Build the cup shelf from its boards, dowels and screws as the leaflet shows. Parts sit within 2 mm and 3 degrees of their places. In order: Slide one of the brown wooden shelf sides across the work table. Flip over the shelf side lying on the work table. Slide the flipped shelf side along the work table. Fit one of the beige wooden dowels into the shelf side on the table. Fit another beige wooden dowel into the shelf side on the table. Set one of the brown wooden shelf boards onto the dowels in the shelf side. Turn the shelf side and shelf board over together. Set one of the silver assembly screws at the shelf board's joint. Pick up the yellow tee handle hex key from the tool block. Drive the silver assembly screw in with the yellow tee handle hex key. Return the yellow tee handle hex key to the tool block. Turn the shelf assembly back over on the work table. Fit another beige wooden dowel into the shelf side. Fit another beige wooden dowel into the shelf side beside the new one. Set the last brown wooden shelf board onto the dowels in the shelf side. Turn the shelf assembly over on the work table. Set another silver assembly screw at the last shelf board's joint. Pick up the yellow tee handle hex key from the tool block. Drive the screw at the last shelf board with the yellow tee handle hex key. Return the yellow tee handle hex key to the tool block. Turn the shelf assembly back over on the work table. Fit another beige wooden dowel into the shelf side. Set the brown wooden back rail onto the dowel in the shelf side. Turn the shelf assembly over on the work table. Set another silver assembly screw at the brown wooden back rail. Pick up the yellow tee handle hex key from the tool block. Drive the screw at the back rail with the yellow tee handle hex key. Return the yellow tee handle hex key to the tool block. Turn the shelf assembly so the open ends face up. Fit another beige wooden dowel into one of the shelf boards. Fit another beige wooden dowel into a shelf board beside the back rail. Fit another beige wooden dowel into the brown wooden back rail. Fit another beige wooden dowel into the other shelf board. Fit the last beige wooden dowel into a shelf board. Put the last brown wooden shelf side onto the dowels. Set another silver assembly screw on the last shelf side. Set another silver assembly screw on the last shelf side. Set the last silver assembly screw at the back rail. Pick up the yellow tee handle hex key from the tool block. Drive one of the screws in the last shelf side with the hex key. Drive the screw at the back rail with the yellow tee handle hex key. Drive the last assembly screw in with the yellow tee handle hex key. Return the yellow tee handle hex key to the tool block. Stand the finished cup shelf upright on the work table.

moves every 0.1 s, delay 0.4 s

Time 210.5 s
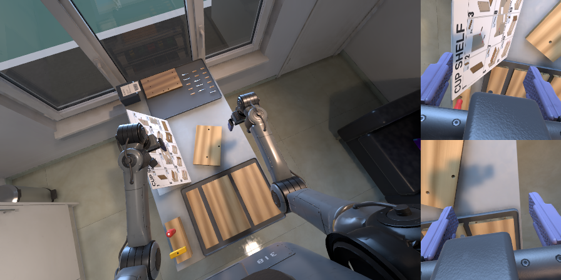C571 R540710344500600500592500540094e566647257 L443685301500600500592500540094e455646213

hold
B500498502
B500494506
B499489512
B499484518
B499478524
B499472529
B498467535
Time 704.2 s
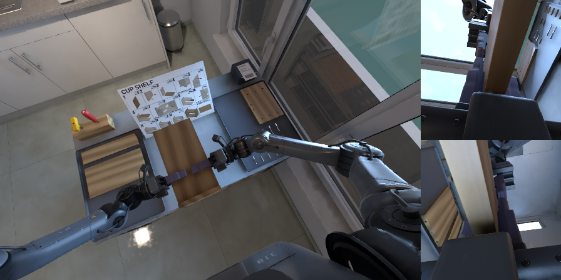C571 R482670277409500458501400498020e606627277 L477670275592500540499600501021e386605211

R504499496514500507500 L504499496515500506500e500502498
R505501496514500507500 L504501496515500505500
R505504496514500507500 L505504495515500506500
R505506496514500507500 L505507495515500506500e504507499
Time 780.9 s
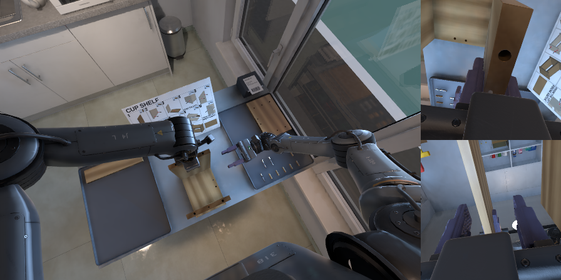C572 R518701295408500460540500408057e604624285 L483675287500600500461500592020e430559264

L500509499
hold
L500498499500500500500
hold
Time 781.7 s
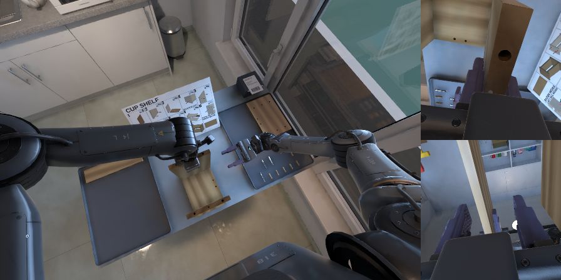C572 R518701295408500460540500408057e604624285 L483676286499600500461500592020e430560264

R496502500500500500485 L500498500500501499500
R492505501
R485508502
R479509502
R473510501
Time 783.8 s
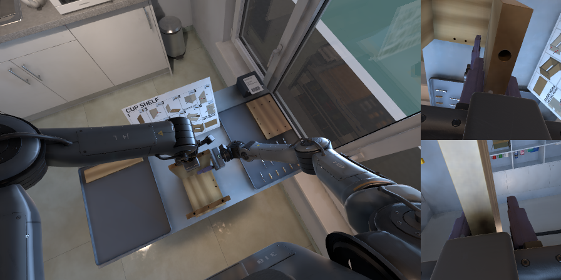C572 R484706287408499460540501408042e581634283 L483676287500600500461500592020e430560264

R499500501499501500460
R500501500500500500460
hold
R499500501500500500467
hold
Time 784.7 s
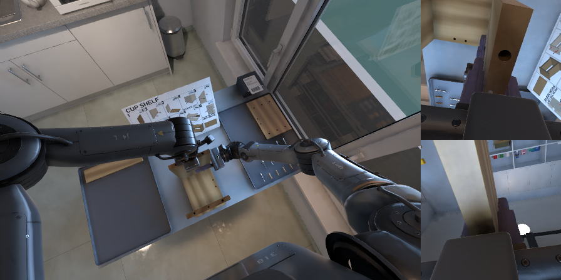C572 R483707287408499460540500408020e581634282 L483676287499600500461500592020e430560265

hold
L500500500
L500503500
L500506499
L500509499
L500511499
L500513499
L500514498
hold
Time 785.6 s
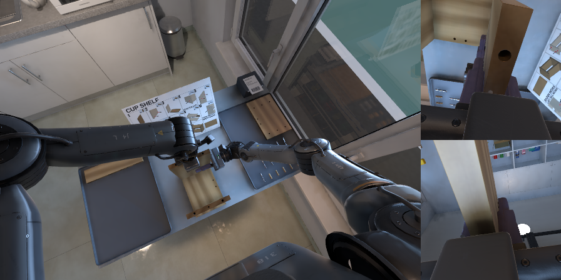C572 R483707287408499461539500408020e581634282 L483676287500600500461500592020e430560264

L500514498
hold
L500514498
L500515498
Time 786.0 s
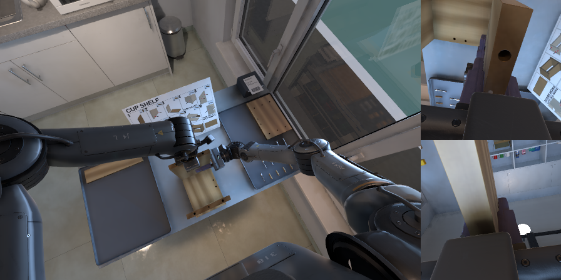C572 R483707287408499461539500408020e580634282 L483676287500600500461500592020e430561264

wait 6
R500499500
R500501500
R500504500
R500507500
R500509500 L500514498
R500510500 L500514498
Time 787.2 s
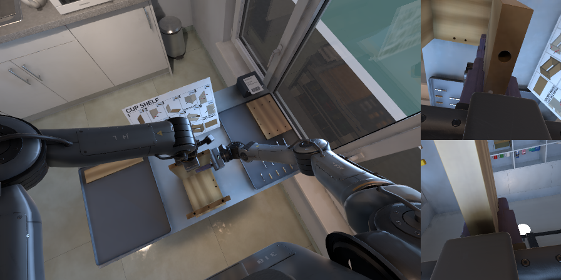C572 R483707287408499461539500408020e580634282 L483677287500600500461500592020e429561264

R500511500
R499511500 L499513497
R499511500 L499514497
R499511500
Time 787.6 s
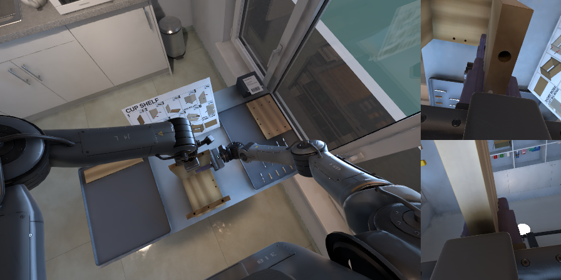C570 R481707288409499459541500409020e577634283 L481677288500600500460500592020e428560265

L499514497
R499511500 L499514497
hold
hold
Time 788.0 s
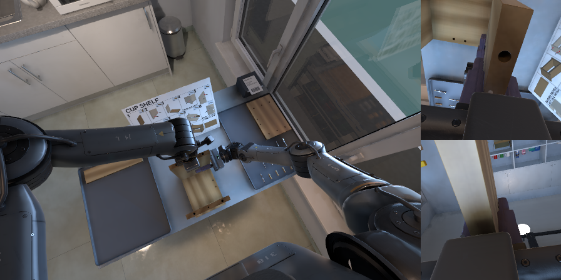C570 R481708288409499459541500409020e575635282 L481677288500600500460500592020e428561265

L499514497
hold
R500511500
hold
R500510500
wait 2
R500510500 L499515497
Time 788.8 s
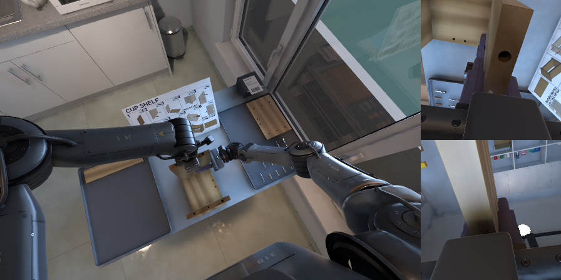C572 R483710287408500461539500408020e577636280 L483679287500600500461500592021e430562265

hold
hold
R500511500
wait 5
L499515497
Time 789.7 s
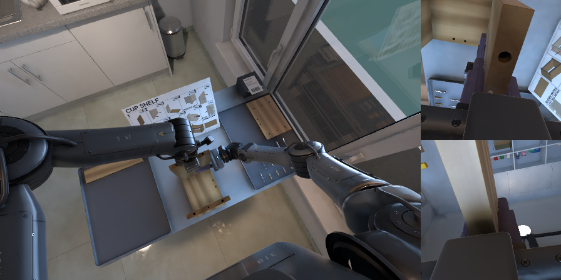C572 R483710287408500461539500408020e577636280 L483679287501600500461500592020e430563264

hold
hold
L499516497
hold
hold
L499515497
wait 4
L499516497
hold
hold
R501508499 L499514496
R501506499 L499511496
R502503499 L498508496
R502500498 L498506496
R502498498 L498503497
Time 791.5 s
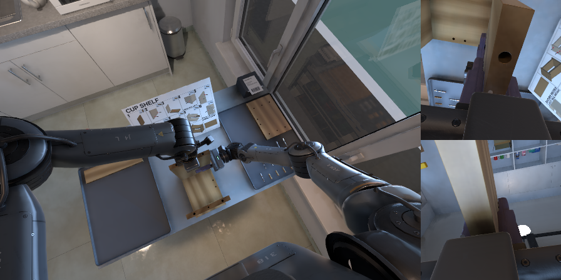C572 R483710287408500461539500408020e577636280 L483679287501600500461500592020e430563264

R502496498 L497502497
L497502498
L497502499
hold
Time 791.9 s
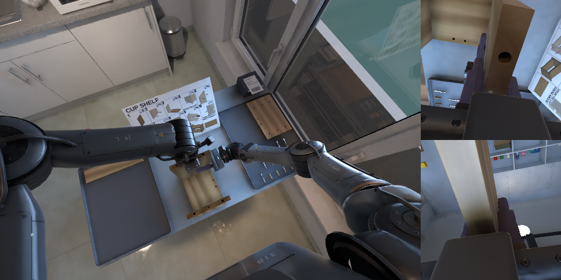C572 R483710287408500461539501408020e578636281 L484679287501600501461500592020e430562265

hold
L500498501500500500500
hold
hold
hold
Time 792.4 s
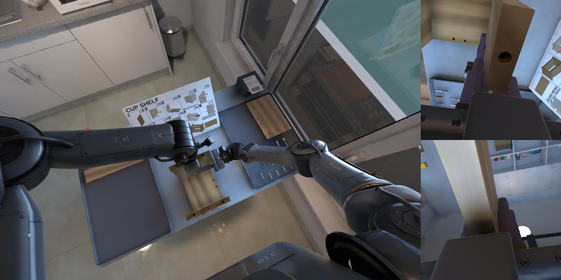C572 R484710286408501461539500408020e579635281 L484678286501600501461500592020e429562264

L499500500
L500498500
hold
hold
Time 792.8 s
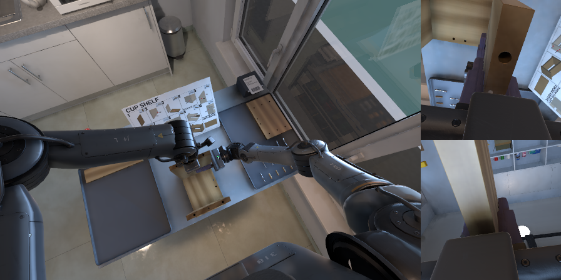C572 R484709287408500461539501408020e579635281 L484678286501600502461499592020e429562264

hold
L499501501500500500527
L497503500499500500500
L495505499498500501500
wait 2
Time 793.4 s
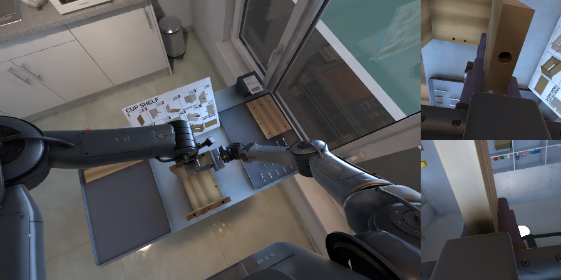C572 R484709287408500461539501408020e579635281 L484678286501600502461499592020e429562264

hold
R500498501 L500501500
hold
hold
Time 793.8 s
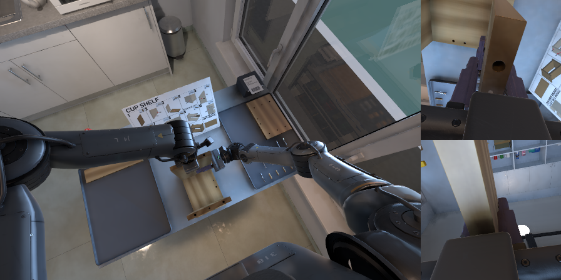C572 R484710286408500461539501408020e579636281 L483679286500600500461500592040e429562264

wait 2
R500499501 L498499500500500499500
L494499498501500498500
R499499500 L486499495502500497500
R499499500 L478499491502500495500
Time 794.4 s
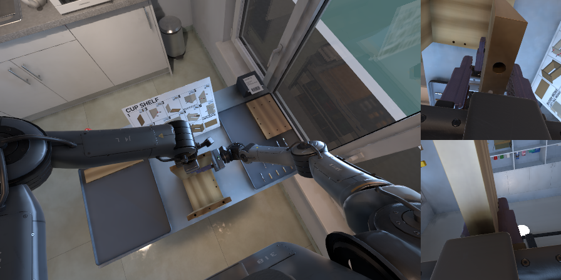C572 R484710286408500461539501408020e579635281 L483679286500600500461500592047e429563265

R499499500 L469498486503500492500e446506472
L464498482504500489500
L465499480505500488500e436513450
L472501482505500488500e444519446
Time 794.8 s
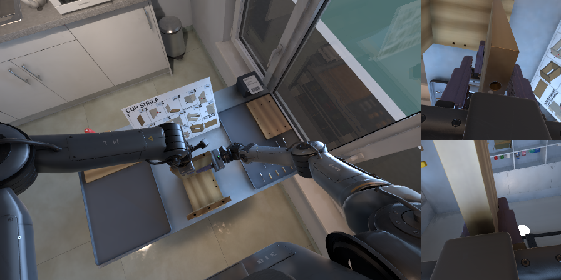C572 R484710286408500461539501408020e579636281 L478679284504600502461500592047e424562263

L484506483505500487500e457523449
L493510486506500487500e468526453
L499514486506500486500
L501515485506500484500
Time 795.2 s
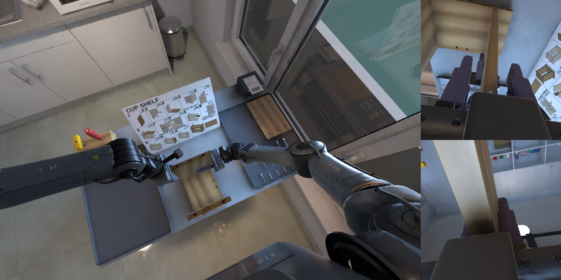C572 R484710286408500461539500408020e578636281 L463678276520598508461500592047e399565246

L502514485507500483500e484525457
L503514485507500484500e488527457
L503513486507499485500
L502513486506499485500
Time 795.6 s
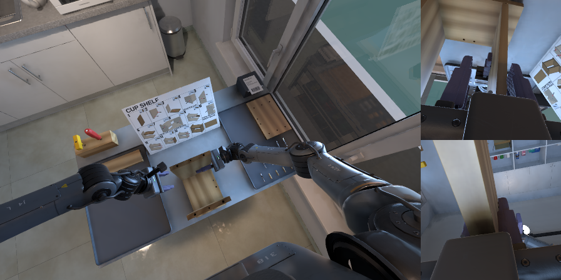C570 R482709287408500460540501408020e576635282 L459682270539590517460500592047e382575225

L502513485506500484500
L502512484507500484500
L502512484507500485500
L503512485507500485500
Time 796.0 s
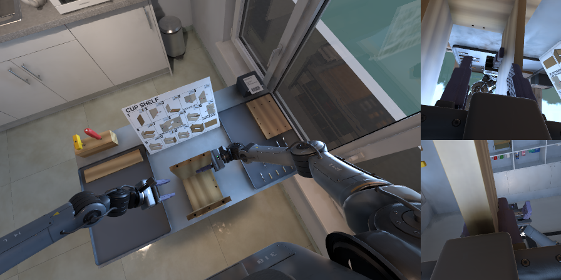C572 R484710286408500461539501408020e579635281 L462689263560576525461500592047e378586208

L504512484507500485500
L507513482506500484500
L511515480506500484500
L515516478507500484500
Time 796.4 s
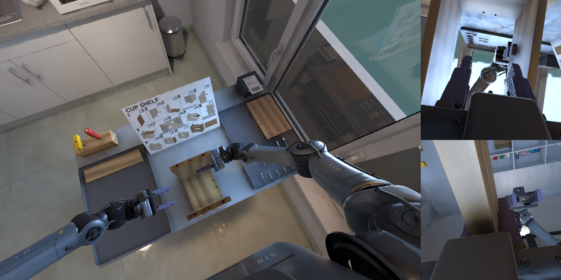C572 R484710286408500461539501408020e578636281 L463694256576557532461500592047e378593198

L516516478507499485500
L516515479506499486500
L515514480506500486500
L516513482506500487500
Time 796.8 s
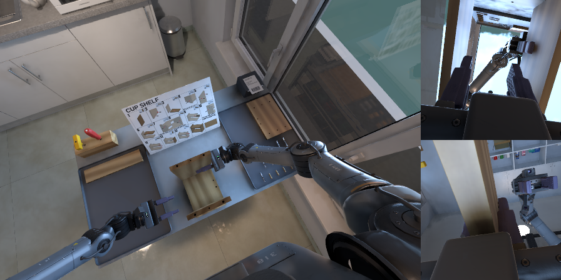C572 R484710286408500461539501408020e578636281 L466701247587534536462501592047e382604194

L519511489504500490500
L521507497502500493500
L522504505
L522502509
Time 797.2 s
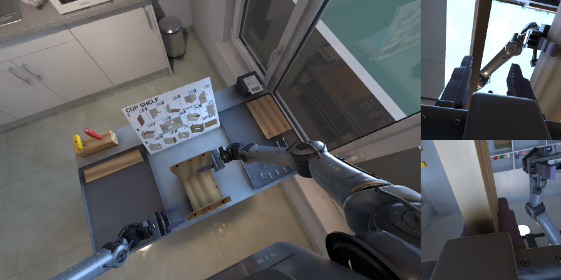C572 R484710286408500461539501408020e578636281 L473707238592510538462500592047e392620190

L522501511
L523501511
L521501510
L518500509
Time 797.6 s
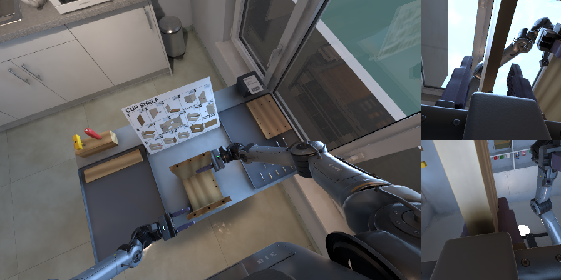C572 R484710286408500461539501408020e578636281 L483710237592501538462501592047e402630189

L513500507
L509500505501500500500
L504500503
hold
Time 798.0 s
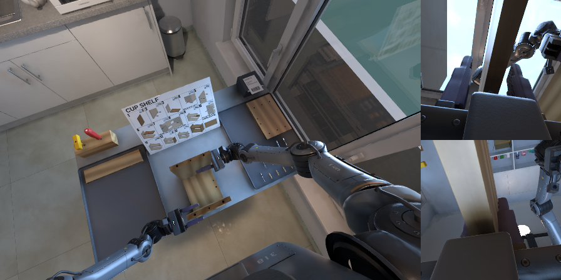C572 R484710286408500461539501408020e578636281 L493710241592501538461501592047e406633192

hold
L500500500500499500460
L500500500500499500460
L500500500500500500460
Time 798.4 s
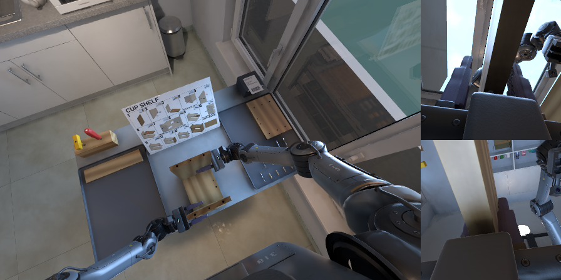C572 R484710286408500461539501408020e578636281 L496710243592501538462500592047e408634194

hold
hold
hold
L500500500500500500466
hold
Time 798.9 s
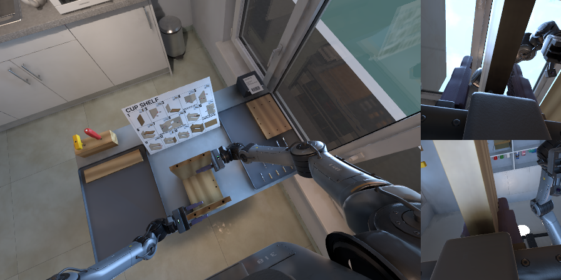C572 R484710286408500461539501408020e578636281 L496710243592501539461500592047e408634194

hold
hold
hold
hold
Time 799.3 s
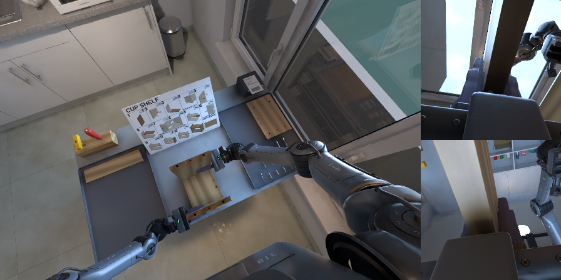C572 R484710286408500461539500408020e578636281 L496710243592501539461500592021e408634194

hold
R500497501 L500498500
R500494500 L500495500
R500490501 L500491501
R500488502 L500488501e492492504
R500487501 L500487501
R500488501 L500488500
R500489501 L500491500
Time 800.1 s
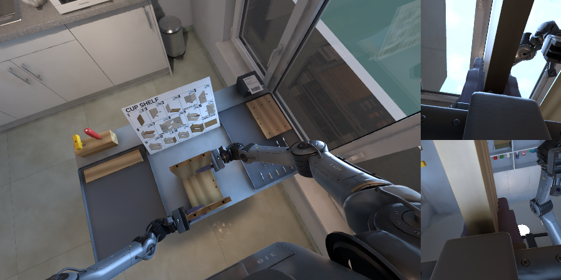C572 R484709286408499461539501408020e579635281 L496710243592501539461500592021e407634194

R500492501 L500493500
R500495501
hold
L500499500
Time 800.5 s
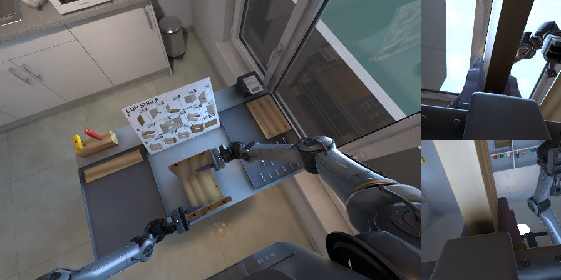C572 R484704286408499461539501408020e584633284 L496705243592501539461500592021e404631195

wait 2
R499498502497500499500 L499494501497500499500
R498497503494500497500 L498488502494500497500
R497496504490500495500 L497482504491500496500
R497495504487500494500 L497476505487500494500
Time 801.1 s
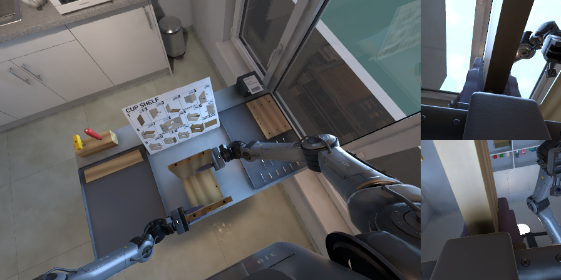C572 R484703286408500461539501408020e585632284 L496703243592501539461500592021e403630195

R497495504485500493500 L496471506485500493500
R496495503483500493500 L495469507484500493500
R497497502483500493500 L494470508483500493500
R497499501483500493500 L493473508483500492500
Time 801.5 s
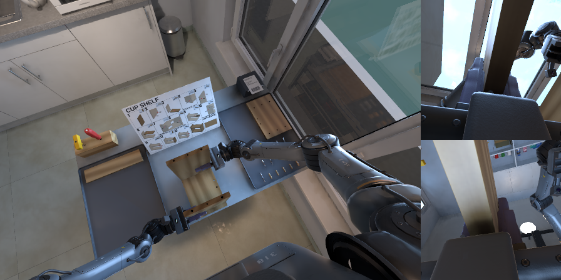C572 R483702287408500461539491408020e585631285 L496699244592501539461509591021e399627194

R499501500484500492500 L494477508484500492500
R499501500484500493500 L494479509485500492500
R499503500484501493500 L493481511484500493500
R498503499483501493500 L492482512483500492500
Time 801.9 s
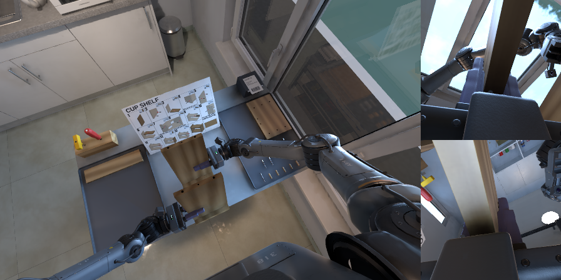C572 R482701288408500460537465414020e585631285 L494686247592501540463536586021e392620193

R499505498483500492500 L492485513483500492500
R499506498483500492500 L492487514483500492500
R500508497483501493500 L492491514484500493500
R500509496484501493500 L492494513484500493500
